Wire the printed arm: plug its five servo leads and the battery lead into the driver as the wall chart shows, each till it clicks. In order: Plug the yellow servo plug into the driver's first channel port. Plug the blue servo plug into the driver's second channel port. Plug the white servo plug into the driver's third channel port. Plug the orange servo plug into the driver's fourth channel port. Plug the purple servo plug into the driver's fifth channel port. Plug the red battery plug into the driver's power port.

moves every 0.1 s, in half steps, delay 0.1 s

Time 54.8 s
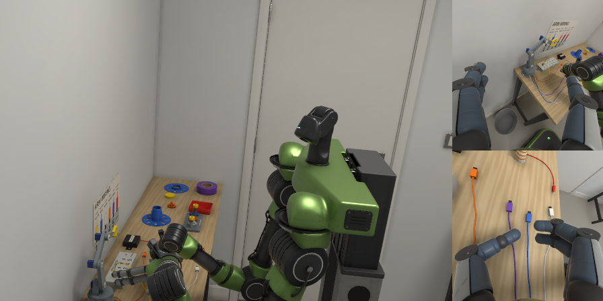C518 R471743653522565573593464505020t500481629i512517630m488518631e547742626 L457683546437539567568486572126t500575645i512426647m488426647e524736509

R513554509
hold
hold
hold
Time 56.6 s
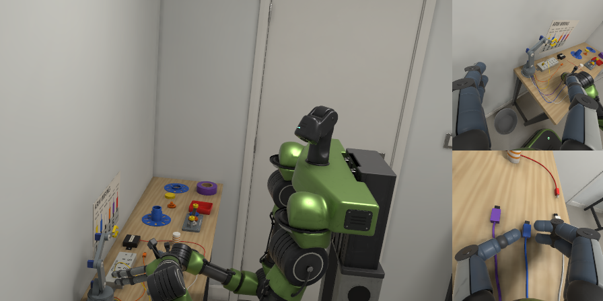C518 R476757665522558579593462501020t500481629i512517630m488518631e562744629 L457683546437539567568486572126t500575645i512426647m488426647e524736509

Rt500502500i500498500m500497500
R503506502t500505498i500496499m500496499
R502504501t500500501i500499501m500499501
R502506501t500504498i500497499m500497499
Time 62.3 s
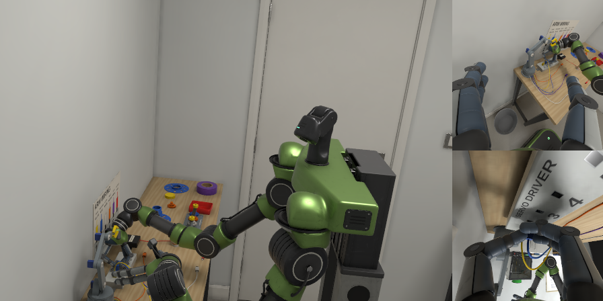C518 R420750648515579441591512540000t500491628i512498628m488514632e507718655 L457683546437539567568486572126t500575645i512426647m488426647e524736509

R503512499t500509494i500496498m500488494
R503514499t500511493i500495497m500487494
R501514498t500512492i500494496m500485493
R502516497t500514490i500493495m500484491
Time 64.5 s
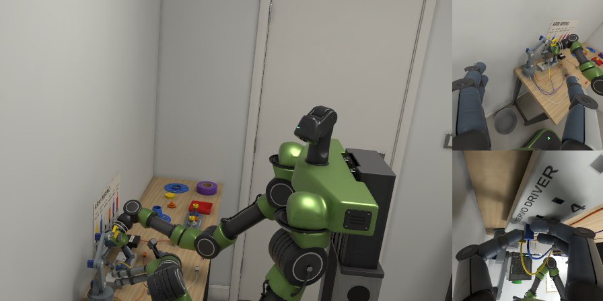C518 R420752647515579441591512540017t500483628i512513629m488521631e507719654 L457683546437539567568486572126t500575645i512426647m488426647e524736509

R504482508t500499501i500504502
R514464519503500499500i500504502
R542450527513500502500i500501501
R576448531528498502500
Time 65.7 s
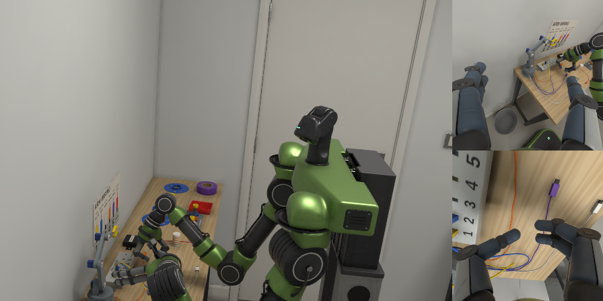C518 R455743655511599510591486540021t500481629i512519631m488518631e532737639 L457683546437539567568486572126t500575645i512426647m488426647e524736509

R623502502589498501500
R623502505588498500500
R628510509582498501500
R627518513572498501500
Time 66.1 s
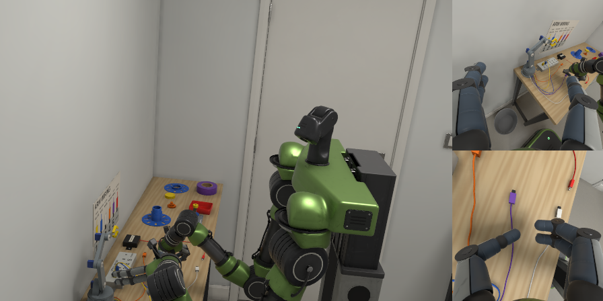C518 R475744657510582556591470529021t500481629i512519631m488518631e555743630 L457683546437539567568486572126t500575645i512426647m488426647e524736509

R602534517552498502500
R568546521
R535540517514500500500
hold
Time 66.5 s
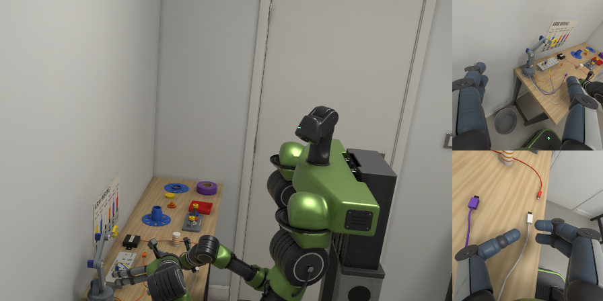C518 R492747659508560579591463519021t500481629i512519631m488518631e582743632 L457682546437539567568486572126t500575645i512426647m488426647e524736509

hold
R503502499500500500500
hold
hold
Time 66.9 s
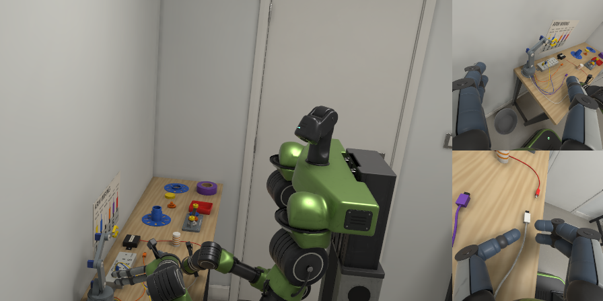C518 R494751661508557582591462517021t500481629i512519631m488518631e585742633 L457683546437539567568486572126t500575645i512426647m488426647e524736509

hold
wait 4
R502508521
R503516541500498500500
R505526559
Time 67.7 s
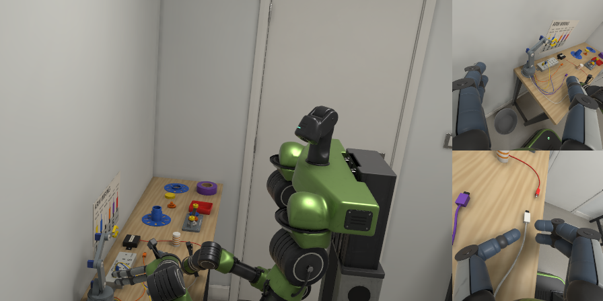C518 R494751662508557582591463517021t500481629i512519631m488518631e586742633 L457683546437539567568486572126t500575645i512426647m488426647e524736509

R507532561
R506532548
R503530531t500503500i500497499m500497500
R501522516t500504498i500496498m500497499
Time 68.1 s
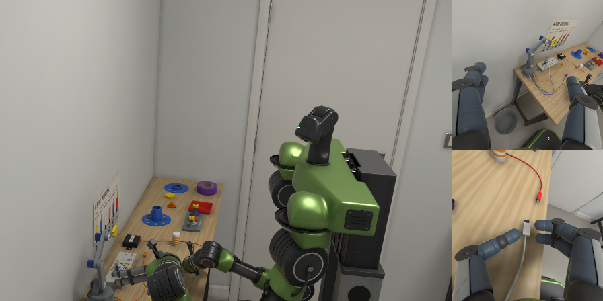C518 R495756671508557582591462518021t500481629i512519631m488518631e589741630 L457683546437539567568486572126t500575645i512426647m488426647e524736509

R503514507t500502500i500497500m500498500
Rt500504498i500496499m500497499
R502504501t500499501i500500501m500500501
R502504501t500499501
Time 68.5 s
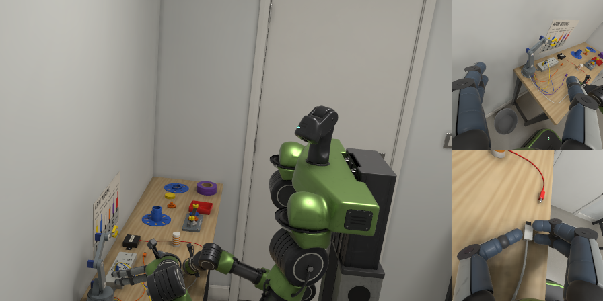C518 R495759673508557582591462518014t500484629i512515630m488516630e590741629 L457683546437539567568486572126t500575645i512426647m488426647e524736509

R502504501
Rt500502501i500496500m500496500
Rt500503502i500495500m500495500
R502504501t500503502i500495500m500495500
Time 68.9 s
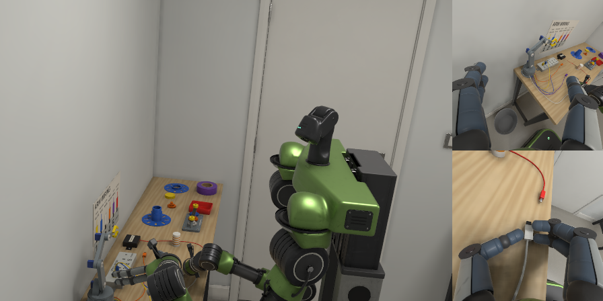C518 R495759673507557582591463518010t500486628i512513631m488514631e590741629 L457683546437539567568486572126t500575645i512426647m488426647e524736509

Rt500498501i500495500m500500499
Ri500495500m500500499
Ri500495500
Rt500503499i500498499m500496499
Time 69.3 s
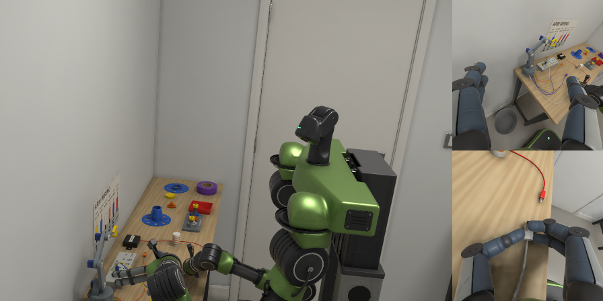C518 R495760673507557582591463518006t500487628i512507631m488514631e590741629 L457683546437539567568486572126t500575645i512426647m488426647e524736509

Rt500511494i500494495m500490495
Rt500517489i500490492m500485492
Rt500516488i500490492m500483490
R503502499t500514490i500492495m500482490
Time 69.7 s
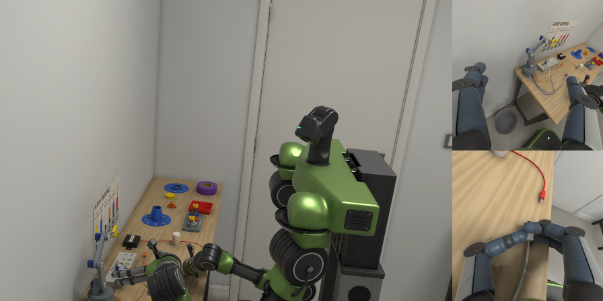C518 R495760673507557582591462518000t500492627i512501626m488515631e590741629 L457683546437539567568486572126t500575645i512426647m488426647e524736509

Ri500494497m500481490
Ri500495497
Rt500514491i500495497
hold
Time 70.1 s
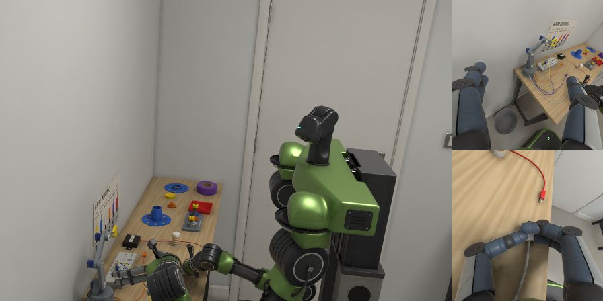C518 R495760673507557582591462518000t500492626i512499626m488515631e590741629 L457683546437539567568486572126t500575645i512426647m488426647e524736509

hold
Rm500480489
hold
hold
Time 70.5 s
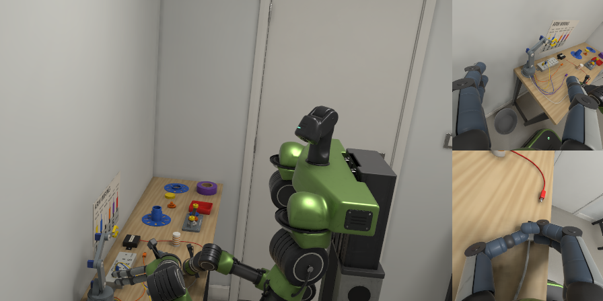C518 R495760673507557582591462518000t500493626i512499626m488515631e590741629 L457683546437539567568486572126t500575645i512426647m488426647e524736509

hold
hold
R503478499499500502500
R500452500496502502500t500513492m500480488
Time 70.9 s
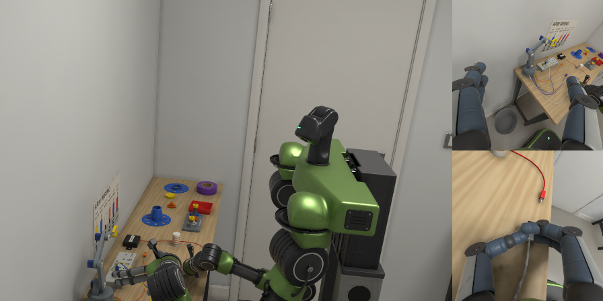C518 R495760673508557582591462518000t500493626i512499626m488514631e590741629 L457683546437539567568486572126t500575645i512426647m488426647e524736509

R486414500483506503500t500511494m500481489
R468392497468510504500t500508496i500498499m500483491
R437400493448518508500t500510495i500496498m500481490
R411426492434522508500t500512492i500495496m500480488
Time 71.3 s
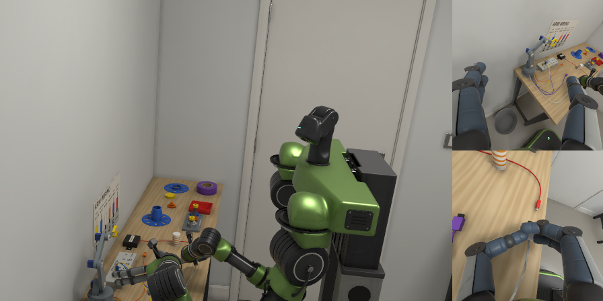C518 R492746672509566574592466519000t500492627i512499626m488514631e582743629 L457683546437539567568486572126t500575645i512426647m488426647e524736509

R389454491423524505500t500513491i500494495
R379472492420524503500t500514491m500479487
R378480490418520499500
R378486490418516499500i500494496
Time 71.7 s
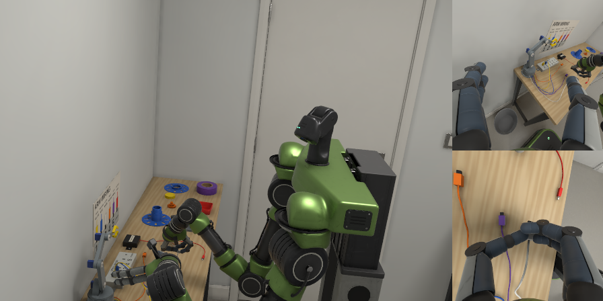C518 R473740670515591538596477518000t500493627i512499626m488514631e548742634 L457683546437539567568486572126t500575645i512426647m488426647e524736509

R378488490415508499500
R378492490414502501500
R379494492414494504500
R380496490415490509500
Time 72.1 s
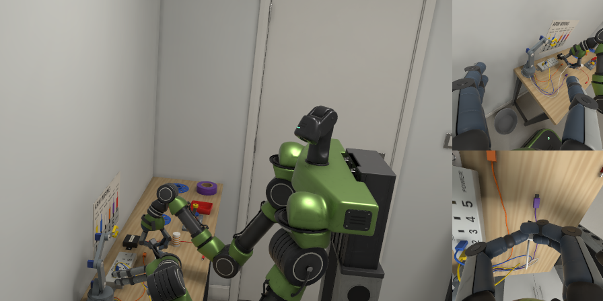C518 R452739667518598490596485523000t500493627i512499626m488514631e525733647 L457683546437539567568486572126t500575645i512426647m488426647e524736509

R377496488416486515500
R375500484421484518500t500513493m500479486
R386522472440488517500
R405546458461492514500
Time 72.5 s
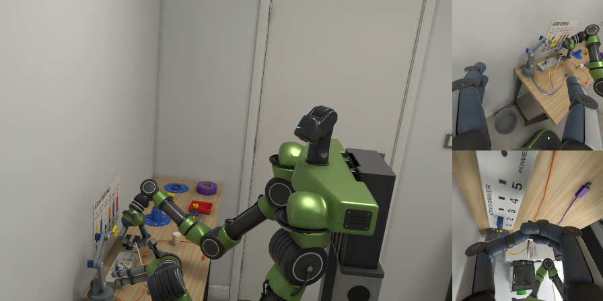C518 R431738664515584449594504534000t500493627i512499627m488514631e513721659 L457683546437539567568486572126t500575645i512426647m488426647e524736509

R438558452479498510500
R466556457
R488540472
R499524484t500511493i500495496
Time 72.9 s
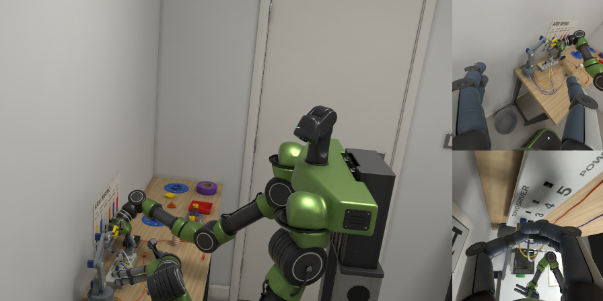C518 R421746657513577438593513535000t500493627i512499627m488514631e507716660 L457683546437539567568486572126t500575645i512426647m488426647e524736509

Rt500508496i500498498m500481488
Rt500504499i500501500m500484490
Rt500503500m500485490
Rm500485491
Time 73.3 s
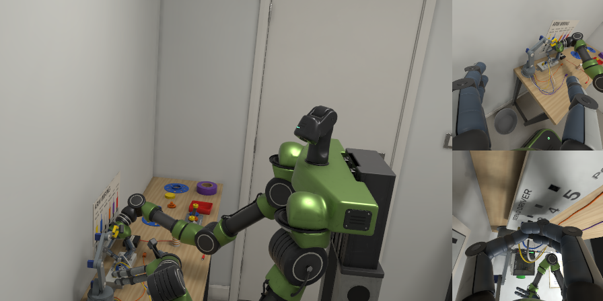C518 R421748656512577438593513535000t500492628i512500627m488514632e507717659 L457683546437539567568486572126t500575645i512426647m488426647e524736509

hold
hold
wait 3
R502500501502498504500
R502504501504496508500
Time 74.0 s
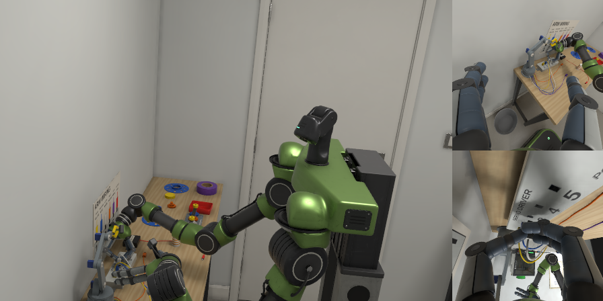C518 R421748656512577438593513535000t500491629i512500627m488514632e507717659 L457683546437539567568486572126t500575645i512426647m488426647e524736509

R501506503506496509500
hold
hold
R501500498
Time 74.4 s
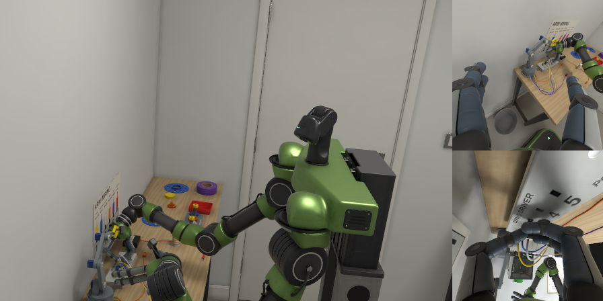C518 R420749656510579440591516537000t500491629i512500627m488514632e508718658 L457683546437539567568486572126t500575645i512426647m488426647e524736509

R501502498
R503504499
hold
R503502499
R503502499
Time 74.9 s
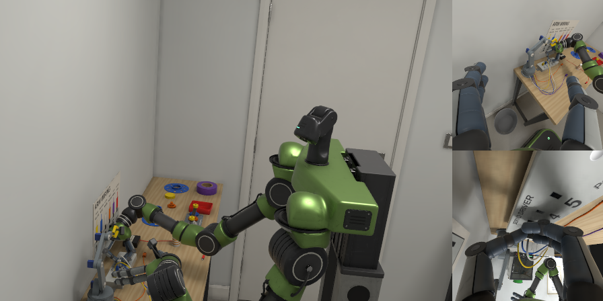C518 R420750656510580440591516537000t500491629i512500627m488514632e508718658 L457683546437539567568486572126t500575645i512426647m488426647e524736509

R501502498
R501504498
hold
R503504499t500506497i500499499m500485490
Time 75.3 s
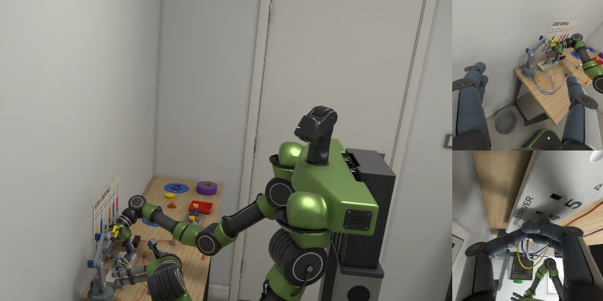C518 R420750656510580440591516537000t500491629i512500627m488514632e508718658 L457683546437539567568486572126t500575645i512426647m488426647e524736509

Rt500508495i500497498m500484489
Rt500510494i500496497m500482488
Rt500511493i500495496m500481487
Rt500513492i500494496m500480486
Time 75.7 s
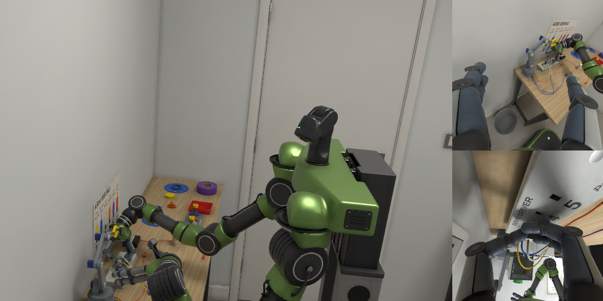C518 R420750656510580440591516537000t500491629i512500627m488514631e508718658 L457683546437539567568486572126t500575645i512426647m488426647e524736509

R501502498t500515491i500493495m500478485
hold
hold
R501494498
R501488498
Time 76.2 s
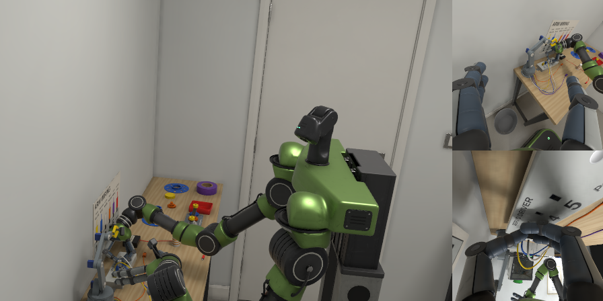C518 R420750656510580440591516537000t500492629i512498627m488514631e508718658 L457683546437539567568486572126t500575645i512426647m488426647e524736509

R501486498
R503484499t500511494i500496497m500480486
Rt500507497i500499499m500482488
Rt500504499i500501500m500484490
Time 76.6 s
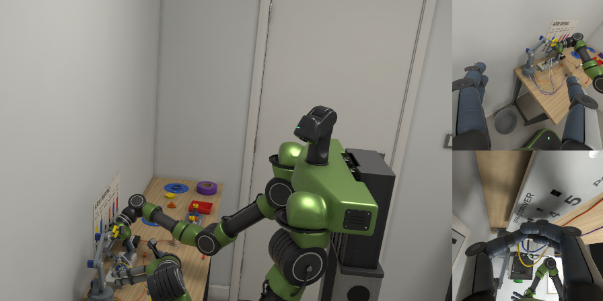C518 R420749656510580440591516537000t500492629i512498627m488514632e508718658 L457683546437539567568486572126t500575645i512426647m488426647e524736509

hold
Rm500485490
hold
R501498498
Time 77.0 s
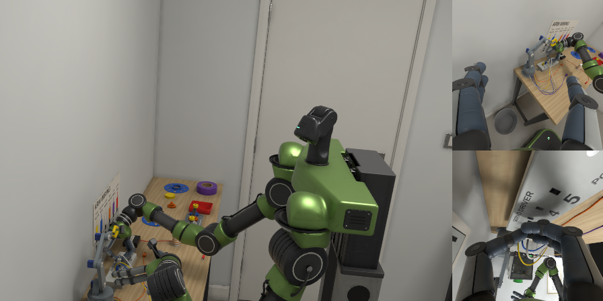C518 R420748656510580440591516537000t500491630i512500627m488514632e508718658 L457683546437539567568486572126t500575645i512426647m488426647e524736509

hold
hold
hold
hold
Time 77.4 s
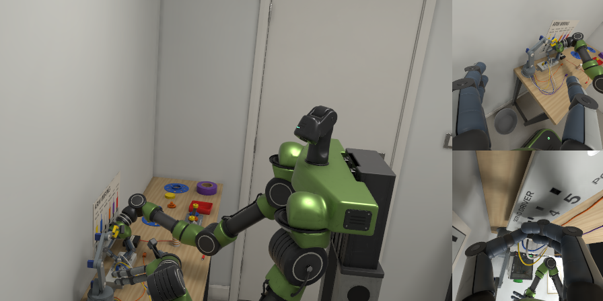C518 R420748656510580440591516537000t500491630i512500627m488514631e508718658 L457683546437539567568486572126t500575645i512426647m488426647e524736509

hold
hold
hold
R501498498
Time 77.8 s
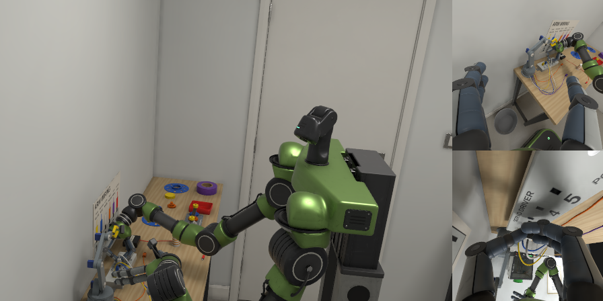C518 R420748656510580440591516537000t500491630i512500627m488514631e508718658 L457683546437539567568486572126t500575645i512426647m488426647e524736509

hold
hold
R503498499504504505500
R503500499507508507500t500506496m500486491
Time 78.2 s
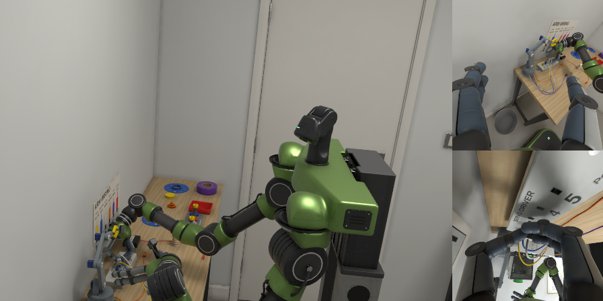C518 R420748656510580440591516537000t500490630i512500627m488513631e508718658 L457683546437539567568486572126t500575645i512426647m488426647e524736509

R503502499505508506500
R503504499
R503504499
R503508499
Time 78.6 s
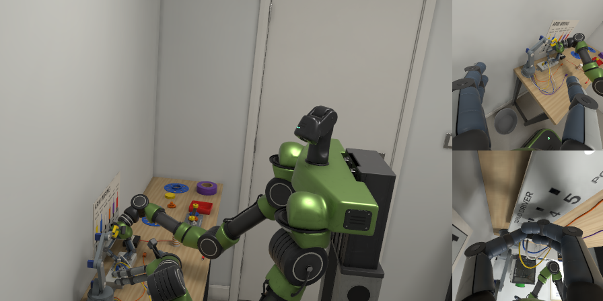C518 R420749656505581442592518534000t500490629i512500627m488513631e510720657 L457683546437539567568486572126t500575645i512426647m488426647e524736509

R503508499
R503506499
R503506499
R501508498
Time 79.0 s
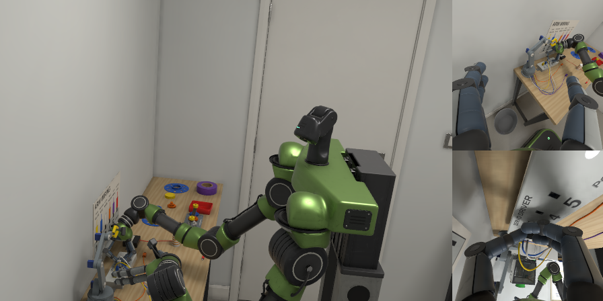C518 R420750656505581442592518534000t500490629i512500627m488513631e511720657 L457683546437539567568486572126t500575645i512426647m488426647e524736509

R501510498
R501514498t500508496i500498499m500485491
R502516497t500510495i500497498m500484490
R502516497t500512493i500496497m500482489
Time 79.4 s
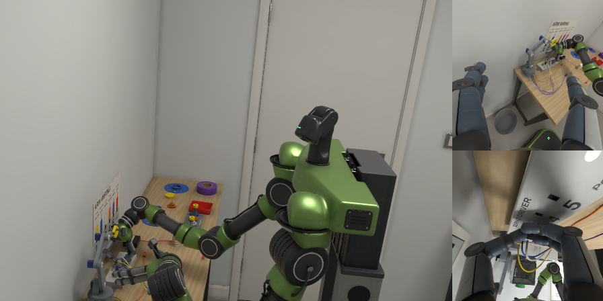C518 R420751656505581442592518534000t500491629i512499627m488513630e511720657 L457683546437539567568486572126t500575645i512426647m488426647e524736509

R501516496t500514492i500495496m500481488
R501516496t500515491i500494496m500479487
Rt500515490i500493495m500479486
R501512498t500515491m500478486
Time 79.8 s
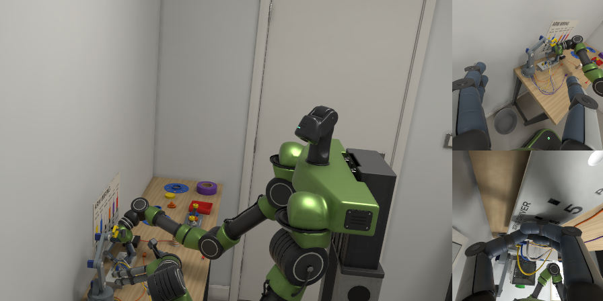C518 R420752656505581442592518534000t500492628i512498626m488514630e511721657 L457683546437539567568486572126t500575645i512426647m488426647e524736509

Ri500494496
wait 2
R501504498
R501498498t500511494i500496497m500483491
R501496498t500504498i500499499m500493497
Rt500499500i500501500m500501500
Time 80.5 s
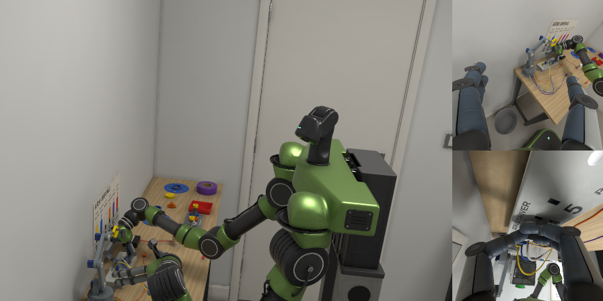C518 R420752656505581442592518534000t500492628i512498626m488514631e511721657 L457683546437539567568486572126t500575645i512426647m488426647e524736509

R502496497t500498500i500502500m500502500
Rt500496500i500503500m500503500
Rt500496500i500504500m500504500
Rt500491500i500515502m500507499
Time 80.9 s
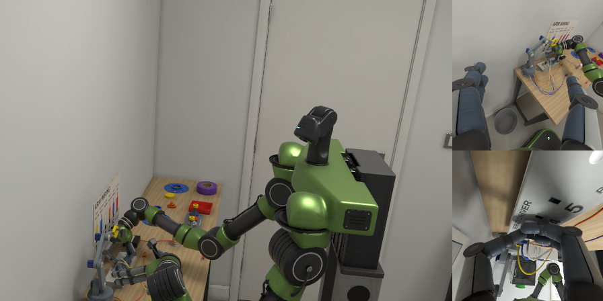C518 R420752656505581442592518534002t500489628i512500627m488517631e511721657 L457683546437539567568486572126t500575645i512426647m488426647e524736509

Rt500493501i500516503m500504500
Ri500513503m500500499
Ri500507502m500497500
R502496501
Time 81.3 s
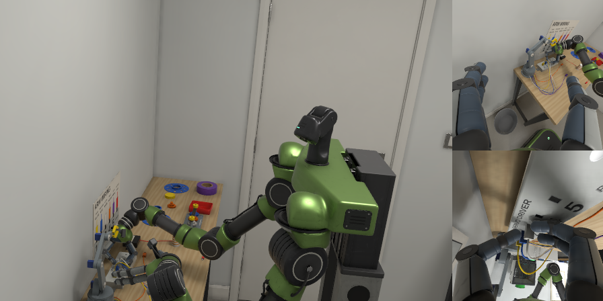C518 R420752656505581442592518534019t500481629i512514629m488521631e511721657 L457683546437539567568486572126t500575645i512426647m488426647e524736509

R504482508502500501500i500502501m500498500
R507466517506498502500i500502501
R516452530523490509500
R523450540542482517500
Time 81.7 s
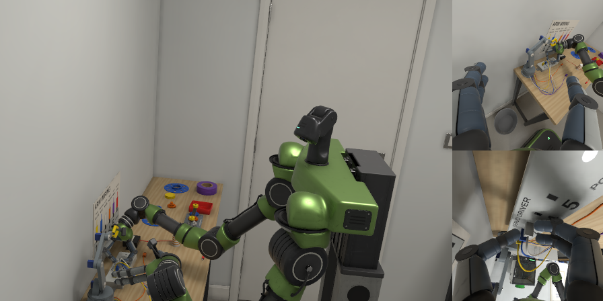C518 R421750657505582443592518534020t500481629i512517630m488519630e511721657 L457683546437539567568486572126t500575645i512426647m488426647e524736509

R532458542558474526500
R539472539565468528500
R541484536570466529500
R543494537571466527500
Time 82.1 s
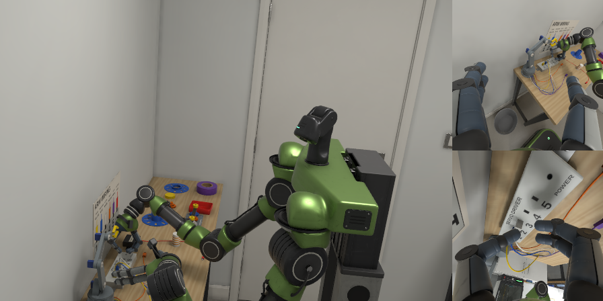C518 R425743665499595469584517551020t500481629i512518631m488518630e513723655 L457683546437539567568486572126t500575645i512426647m488426647e524736509

R544498535571468527500
R544498535571468527500
R544500535570468529500
R544500535570468529500
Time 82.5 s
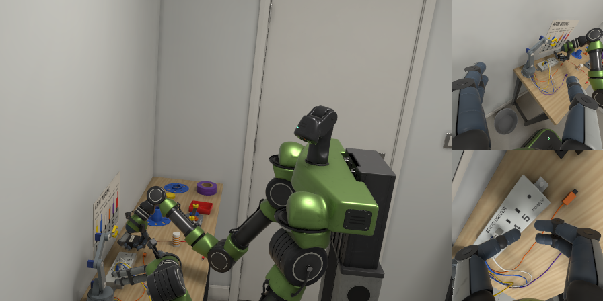C518 R431743672485598508571505571020t500481629i512518631m488518630e522730649 L457683546437539567568486572126t500575645i512426647m488426647e524736509

R544502538570468529500
R546504539573468529500
R546508542573468529500
R545516544569468526500
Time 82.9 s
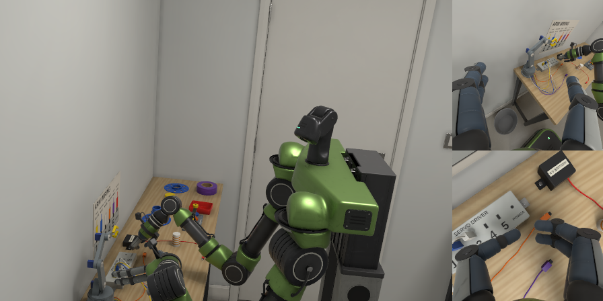C518 R438743679464584541557485581020t500481629i512518631m488518630e536738642 L457683546437539567568486572126t500575645i512426647m488426647e524736509

R540528545556474522500
R532538542537482516500
R521532529520492509500
hold
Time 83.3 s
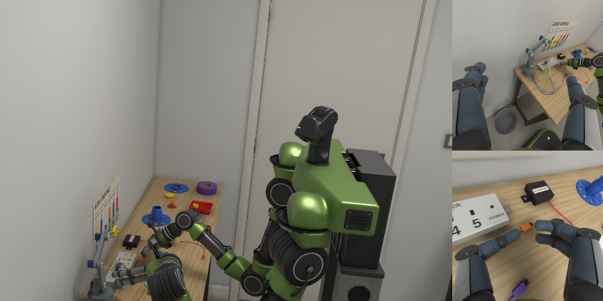C518 R444747687446561558547465581020t500481629i512518631m488518630e553743636 L457683546437539567568486572126t500575645i512426647m488426647e524736509

hold
hold
hold
hold
hold
